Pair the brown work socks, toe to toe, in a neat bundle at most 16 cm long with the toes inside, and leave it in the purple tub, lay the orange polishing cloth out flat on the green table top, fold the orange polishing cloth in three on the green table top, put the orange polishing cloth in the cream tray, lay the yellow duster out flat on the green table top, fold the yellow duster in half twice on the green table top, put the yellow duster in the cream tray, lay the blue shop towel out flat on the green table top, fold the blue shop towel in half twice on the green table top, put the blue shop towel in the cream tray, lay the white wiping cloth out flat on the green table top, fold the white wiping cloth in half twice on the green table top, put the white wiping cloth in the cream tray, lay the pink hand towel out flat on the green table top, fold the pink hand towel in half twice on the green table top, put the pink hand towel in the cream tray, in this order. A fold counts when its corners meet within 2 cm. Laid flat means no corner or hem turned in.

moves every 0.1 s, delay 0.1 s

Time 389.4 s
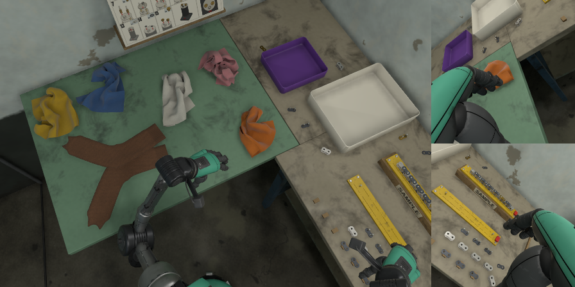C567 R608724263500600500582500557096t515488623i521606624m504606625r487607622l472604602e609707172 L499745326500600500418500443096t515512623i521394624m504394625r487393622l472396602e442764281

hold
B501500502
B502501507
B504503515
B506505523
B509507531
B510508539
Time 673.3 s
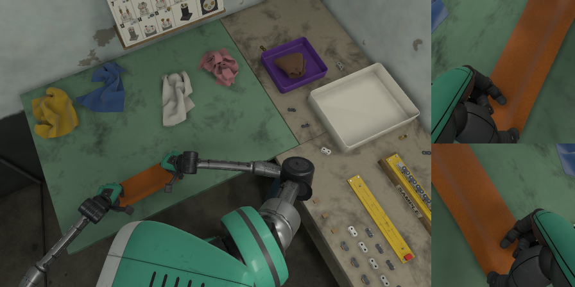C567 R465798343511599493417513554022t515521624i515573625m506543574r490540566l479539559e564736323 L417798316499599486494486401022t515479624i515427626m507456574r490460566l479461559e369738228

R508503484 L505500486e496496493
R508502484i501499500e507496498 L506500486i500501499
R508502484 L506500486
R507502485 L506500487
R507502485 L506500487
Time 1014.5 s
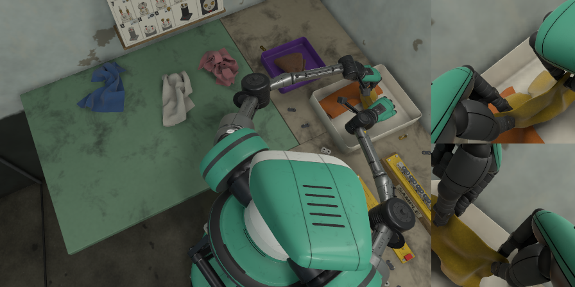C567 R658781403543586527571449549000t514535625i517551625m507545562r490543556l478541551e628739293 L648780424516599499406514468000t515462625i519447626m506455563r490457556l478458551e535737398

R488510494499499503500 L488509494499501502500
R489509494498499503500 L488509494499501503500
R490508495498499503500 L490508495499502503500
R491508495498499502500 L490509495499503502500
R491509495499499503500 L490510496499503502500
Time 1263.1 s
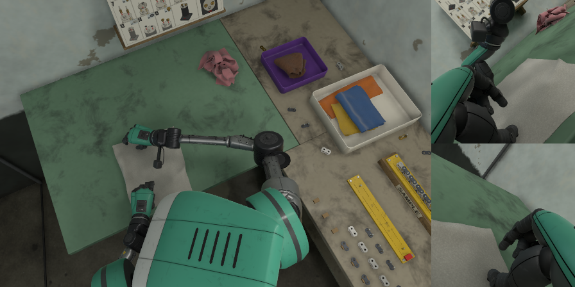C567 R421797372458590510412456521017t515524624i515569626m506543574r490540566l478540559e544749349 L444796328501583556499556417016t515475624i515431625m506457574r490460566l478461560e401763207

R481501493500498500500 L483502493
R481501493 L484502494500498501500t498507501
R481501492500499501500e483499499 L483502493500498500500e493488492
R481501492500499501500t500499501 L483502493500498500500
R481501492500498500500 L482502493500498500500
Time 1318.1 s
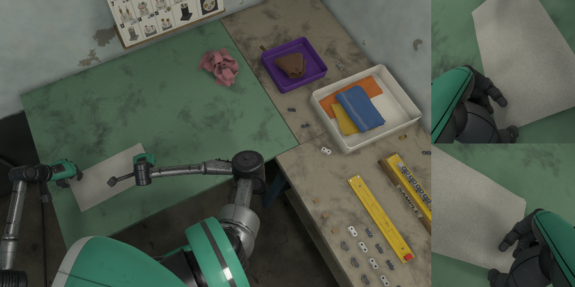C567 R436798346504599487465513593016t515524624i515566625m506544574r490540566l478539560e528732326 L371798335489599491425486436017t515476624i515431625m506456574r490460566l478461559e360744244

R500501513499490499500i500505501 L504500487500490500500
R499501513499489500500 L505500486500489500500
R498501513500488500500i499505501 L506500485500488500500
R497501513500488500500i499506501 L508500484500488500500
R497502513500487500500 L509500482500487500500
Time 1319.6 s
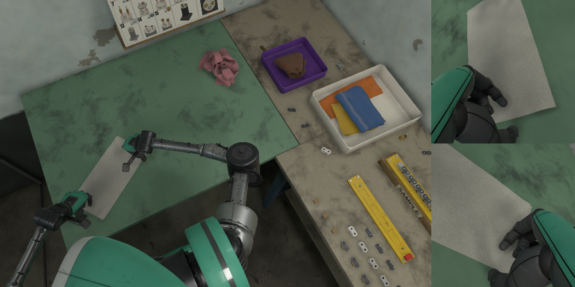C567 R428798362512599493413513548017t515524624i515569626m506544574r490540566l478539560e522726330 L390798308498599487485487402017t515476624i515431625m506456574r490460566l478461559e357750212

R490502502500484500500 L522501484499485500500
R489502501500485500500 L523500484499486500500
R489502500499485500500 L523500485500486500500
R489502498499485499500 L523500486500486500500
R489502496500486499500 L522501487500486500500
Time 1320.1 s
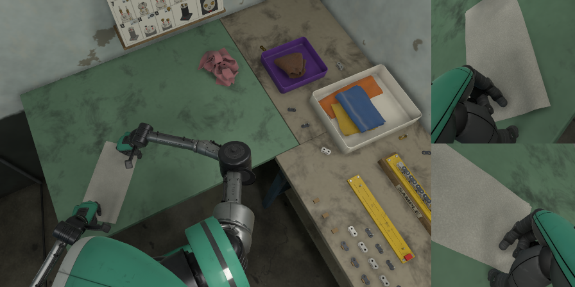C567 R423798363513599496404514523018t515524624i515570626m506544574r490540566l478539560e516726331 L401798301501599487511486402017t515476624i515431625m506456574r490460566l478461559e363756208

R490502495500487500500i499504500e487499502 L522500488499486500500
R490502495500487500500 L521500488499487500500
R491502495500487500500 L521500490500488500500
R491502493499488500500i500503500 L520500491500489500500
R493502493499489499500 L518500492500490500500
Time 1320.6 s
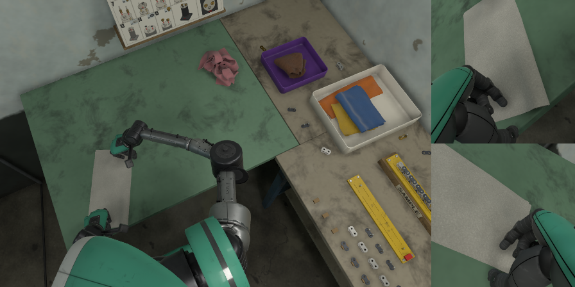C567 R418798361513599500401513502018t515524624i514571625m506544574r490540566l478539560e510726331 L412798295505599487533486406017t515476624i515431625m506456574r490460566l478461559e372762207

R493501492500490499500i500502501 L517501492499491500500
R494501493500491500500 L515501493499492500500
R494502493500492500500i500501501 L514501494499493500500
L508501496
Ri501501500 L503501498500498500500
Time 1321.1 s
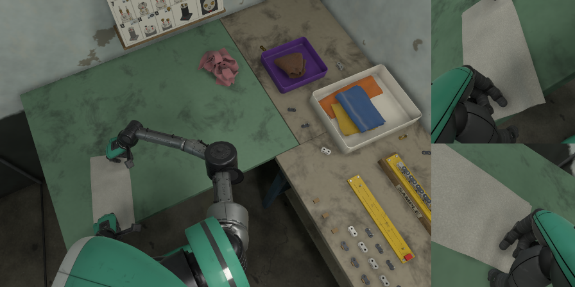C567 R416798358513599502402513488018t515524624i515570626m506544574r490540566l478539560e507727331 L419798292506599487545486412017t515476624i515431625m506456574r490460566l478461559e379765207

hold
hold
hold
L499496500
Ri500501500 L499492500
L498491501
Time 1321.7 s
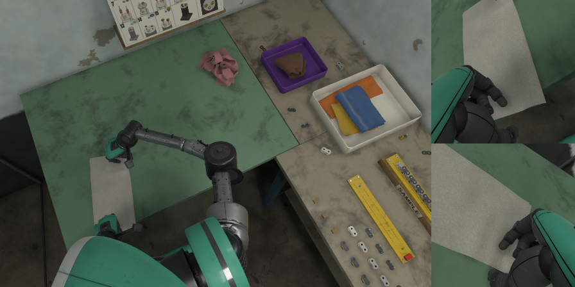C567 R415798358513599502402513488018t515524624i515570625m506544574r490540566l478539560e507727331 L419796292507599488545486412017t515476624i515431625m506456574r490460566l478461559e379766207

L496494502500501500500
L490496502500504500500
L482498503500508500500
Ri499501500 L472500504500510500500
Ri499500500 L466501505500510500500
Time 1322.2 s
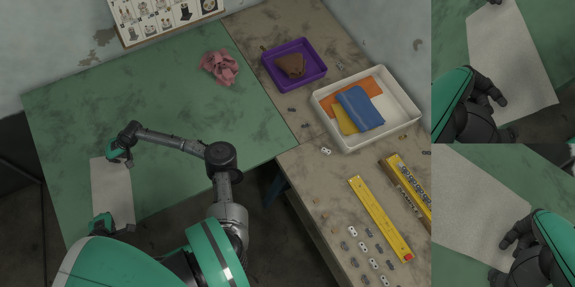C567 R416798358513599502402513488018t515524624i515570625m506544574r490540566l478539560e507727331 L412795293505599487537486408017t515476624i515431625m506456574r490460566l478461559e373762206

L469502504500510500500
L476502503500509500500
L487503502500506500500
L495504501
L500505501
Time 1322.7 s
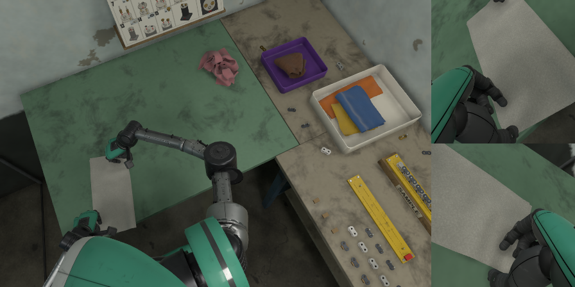C567 R415798358513599502402513488017t515524624i515569625m506544574r490540566l478539560e507727331 L402796294504599486525486404017t515476624i515431625m506456574r490460566l478461559e366757203

Ri500500501 L500506500
L500505500
Ri501500501 L500504500
R501502499 L500502500
hold
Ri500501500 L502501499500499500500
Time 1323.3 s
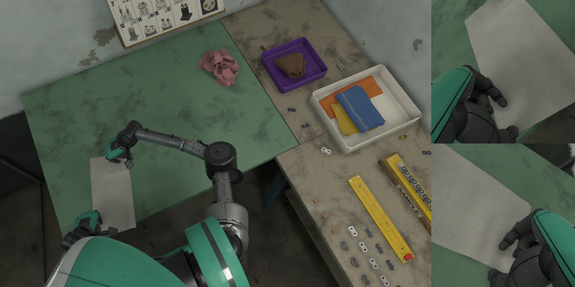C567 R415798358513599502402513488017t515524624i515569626m506544574r490540566l478539560e507727331 L402798294503599487525486404017t515476624i515432625m506456574r490460566l478461559e366757202

Ri500501499 L504501499
L507501499499498500500
L510501499499498500500i500499501
L514501498500498500500e506505505
L516502498500498500500i500498500
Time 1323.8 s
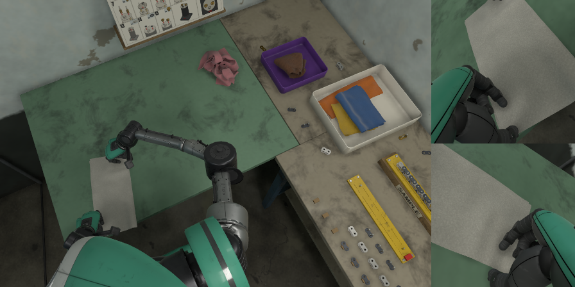C567 R415798358513599502402513488017t515524624i515569625m506544574r490540566l478539560e507727331 L405798294504599487528486405017t515476624i515431626m506456574r490460566l478461559e368759203

L516502498499497500500
L516502498
L517502498499498499500
L517501498500498499500i500499501
Ri499501501 L515502498500498500500
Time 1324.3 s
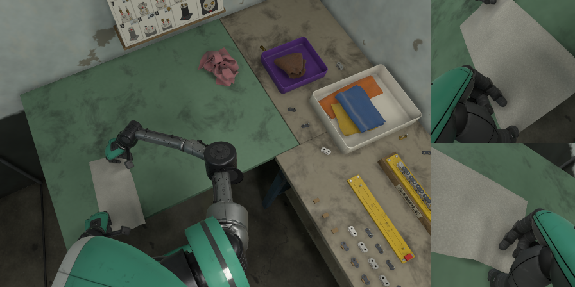C567 R416798358513599502402513488017t515524624i515569625m506544574r490540566l478539560e507727331 L412798294504599487532486406018t515476624i515430625m506456574r490460566l478461559e373762206

L513502498499498500500
L510502498499498500500
L507502499499498500500
L504503499i500501500
hold
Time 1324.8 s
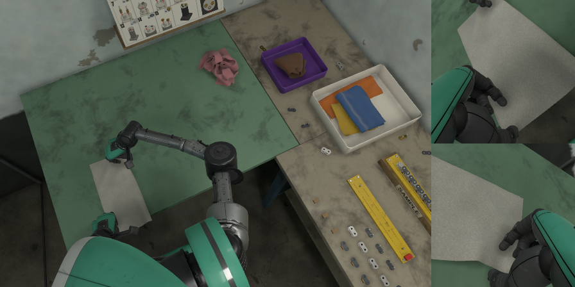C567 R415798358513599502402513488017t515524624i515569626m506544574r490540566l478539560e507727331 L417798293504599487535487407018t515476624i515430626m506456574r490460566l478461559e376764207

Li501501500
Ri500502500 L501502499499500499500
hold
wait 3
R501502499 L502502498i500501499
R502502498 L502502497
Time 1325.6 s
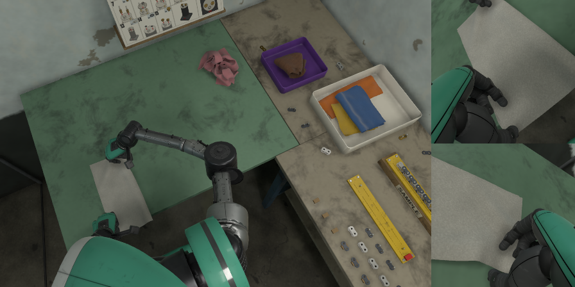C567 R416798358513599502402513488017t515524624i515569625m506544574r490540566l478539560e507727331 L417798293505599487536487407017t515476624i515431625m506456574r490460566l478461559e376764207

R502502497 L502502497
R501501498
R501498499499502500500 L500498499501502501500
R501493499499503501500 L500494498502504501500
R502489499500505502500 L500490498503505501500i499499501
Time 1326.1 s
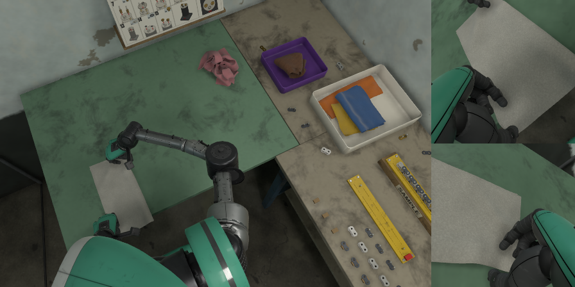C567 R416797357513599501401513490018t515524624i515570626m506544574r490540566l478539560e509727331 L417797292504599489533488406017t515476624i515432625m506456574r490460566l478461559e376764206

R502488497500505503500i500499500 L500490498504505501500
R505492494500507506500 L499494498507506501500
R508495489501509509500 L499498497509508501500
R514497482501510510500 L499500496511509501500
R518497475501510510500e542498492 L499500495512509502500
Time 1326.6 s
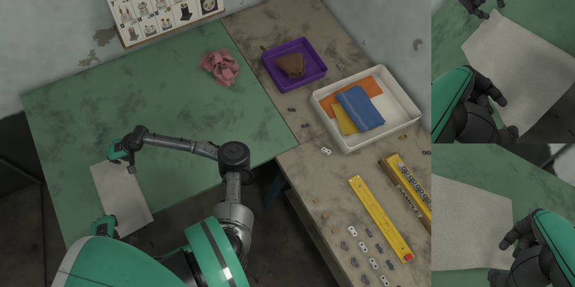C567 R419793353501600501400501504018t515524624i515570626m506544574r490540566l478539560e521727330 L417795292501600501522501402018t515476624i515430626m506456574r490460566l478461559e370760200

R523499468501510510500 L498501494512509502500
R524499463501511510500t500499501 L498501494511509501500t500501500
R525500460501511511500 L499501494511509501500
R525499460501510511500 L499501494512509501500
R524501460501510510500 L499502493512509501500
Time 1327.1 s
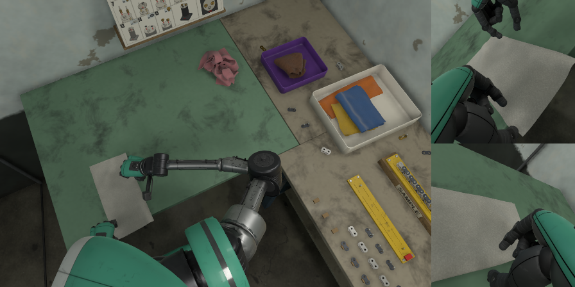C567 R430793335484599505404483521019t515523625i515570626m506544574r490540566l478539560e543728321 L416795290500598521506521402018t515477624i515430626m506456574r490460566l478461559e363750189

R522501462502510510500i500501500 L500502494512508501500i500499500
R520503462503510511500 L500502494511505501500
R520504462505510511500 L501502494511503500500
R520506460506510511500 L501503493511501499500e502491484
R519508459506509512500t500499500 L502504492512501499500t500501500
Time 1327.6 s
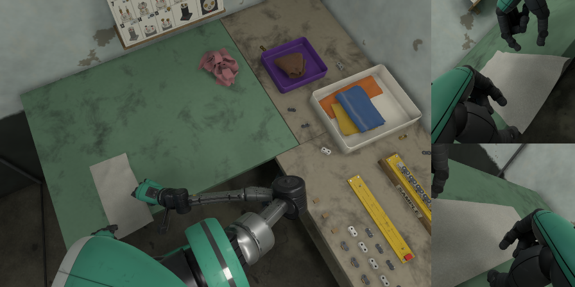C567 R440794316467593515414464535019t515523625i515571626m506544574r490540566l478539560e559734304 L417796287501592539498539408019t515477624i515429626m506456574r490460566l478461559e361744181

R517509460506509512500e519514457 L502504492512501500500
R514511464506510512500i500501500 L502505492511501500500
R510511473506510512500 L501504494511501499500
R507511481506510511500 L500504497511501499500i500499500
R503511490506506511500 L501506498512501500500
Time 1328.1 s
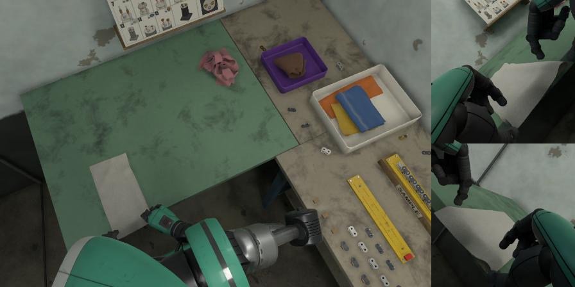C567 R446797300452582530430443543020t515522625i515571626m506544574r490540566l478539560e566741284 L417797284503582557496557418020t515477624i515429626m506456574r490460566l478461559e366743174

R500511495507503510500t500499500 L501508500512500500500t500501500
R498511499507501510500 L502509501512500499500
R497511499507500510500i500501500 L502509503512500499500
R497508500506500509500 L502507503512500499500
R497506500506500509500 L503505503511500499500
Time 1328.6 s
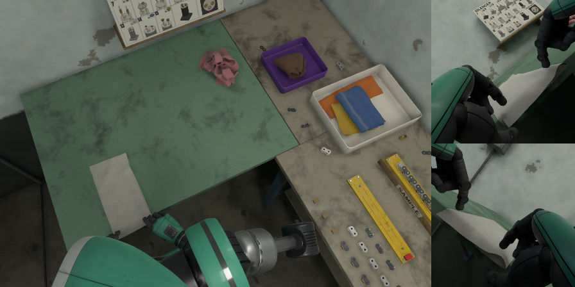C567 R445802299439569539442428537021t515522625i515572626m506544574r490540566l478539560e563747279 L418801285504569572497572431021t514478624i515428626m506456574r490460566l478461559e369747174

R496503501504500506500 L502503505
R495502503 L501501507503500500500
R494500506 L499499510
R493499509 L498499512
R491499510 L497499514
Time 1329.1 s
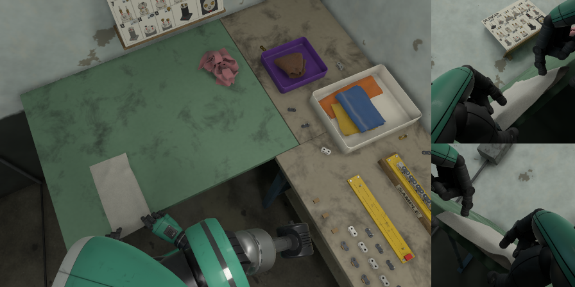C567 R442803301436564542446423535021t515522625i515572626m506544574r490540566l478539560e560749279 L419802290504564577497577436021t514478624i515428626m506456574r490460566l478461559e371750177

R491500510 L496500513
R494500507 L497500509
hold
hold
hold
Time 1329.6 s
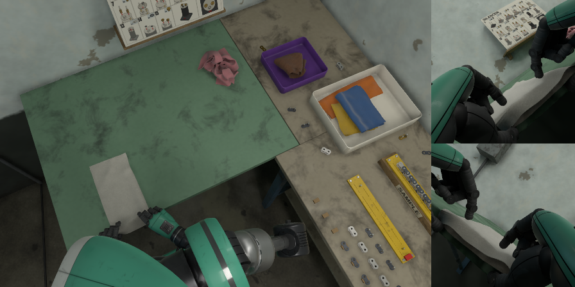C567 R439803304436564542446423535021t515522625i515572626m506544574r490540566l478539560e559751280 L417802293504564577497577436021t514478624i515428626m506456574r490460566l478461559e371751179

hold
L501500495t500502500i500498500
L501500490
L502500490t500503500i500497500
L501500493t501502500
L501501497502500500500t501504500i500497499
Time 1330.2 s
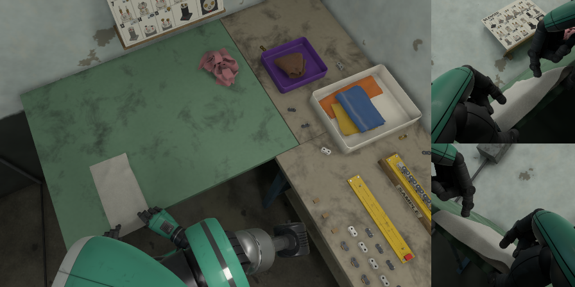C567 R439803304436564542446423535021t515522625i515572626m506544574r490540566l478539560e559751280 L418802290504564577497577436025t515481624i515425626m506456574r490460566l478461559e370750178

L501502499503500500500t500502500
L502502501505500500500t500504500i500496500
L503502502505500499500
L503501504
L502501507
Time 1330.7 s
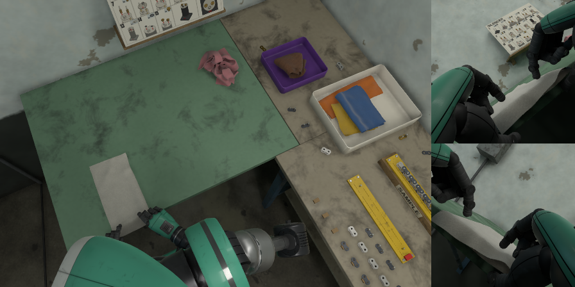C567 R439803304436564542446423535021t515522625i515572626m506544574r490540566l478539560e559751280 L419802291504559581497581441032t515485624i515421625m506456574r490460566l478461559e371752179

L500500509
L499500510
L500500509
L500500507t500499500i500501500
hold
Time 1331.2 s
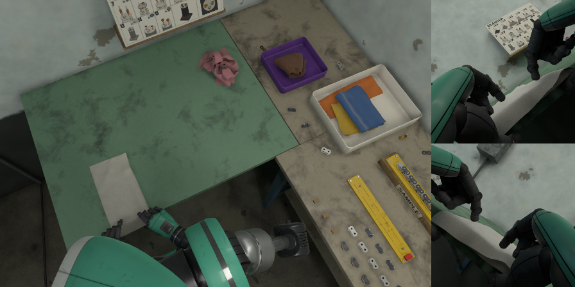C567 R439803304436564542446423535021t515522625i515572626m506544574r490540566l478539560e559751280 L419803295504559581497581441032t515485624i515421625m506456574r490460566l478461559e372754181

R500499500501500501500i500499500 L499498501t500497500i500503500
R500498500501500502500 L499496499t500496500i500504500m500500499r500500499
R500498500501500502500t500501500 L499495499t500498500i500502500m500501500r500499500
R500497500 L499495499t500498500i500503500
R500497500501500501500 L499495498t501494499i501507499m500500499r500500499l501500499
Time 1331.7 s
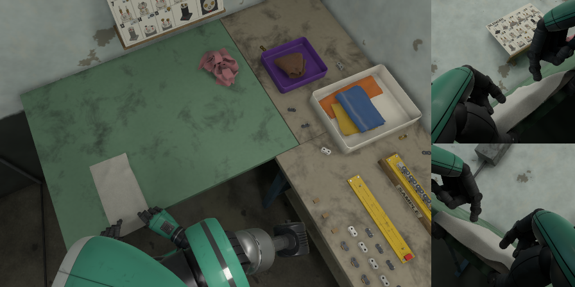C567 R439802304434562543448422534021t515522625i515572626m506544574r490540566l478539560e559751280 L419801295504559581497581441026t515482624i515425626m506457574r490459566l478461559e372753181

R500497500 Lt500499500i500502500m500499500r500501500l501500500
L500498499i500498500
Lm500500501r500500501
hold
hold
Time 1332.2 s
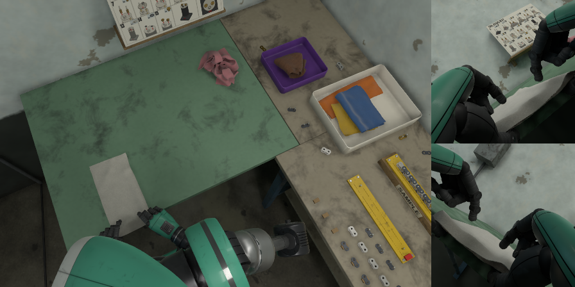C567 R439801304434562543448421533020t515523625i515572626m506544574r490540566l478539560e559751280 L418800294504559581497581441025t515481624i515425625m506456574r490460566l479461559e371753180

R501499501t500504499i500497499 L500499499499500500500t500499500
R501497501t501508498i501492498m500500498r500500499l501501498 L500498498498500500500t500494499i500505499m500500499r500500499l500500499
R501497500t500501500i500499500m500499500r500500501l501500500 L500497498498501501500t500498500i500502500m499500500l499500500
R501498499t500503500i500498500m500500499r499500500l500500499 L500498498498501501500t500496500i500506500
R502499499t500505499i500496499m500500498r500501498l500500498 L499498498498500500500i500503501l500500501
R502499499500500499500t500507499i500494499m500500497r500500497 L499499498t500494500i500506500
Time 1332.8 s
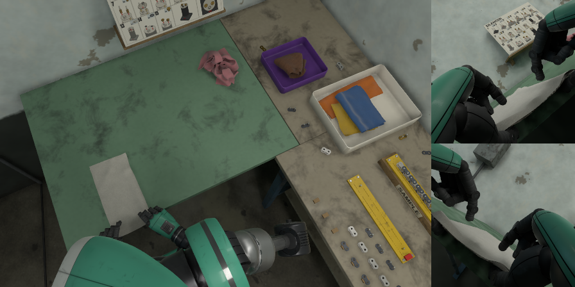C567 R440800304434562543448421533013t515527624i516567625m507544573r490540565l479539559e559750280 L418799293504562579496579439019t515477624i515430625m506457574r490460566l478461559e371751179

R501499499499500499500t500499501i500502501m500500502r500500501l500500501 L499500498499500500500t500491500i500505500m501500500
R501500499499500499500t500501501i500498501 L500501498499500500500t500495500i500508500
Rt500502501i500493501 L500501498498500500500t500497500i500505500
R502501499499500499500t500504500i500496500 L499501498t499497500i500506500
R502501500t499505500i500495500 L499501498i500506500
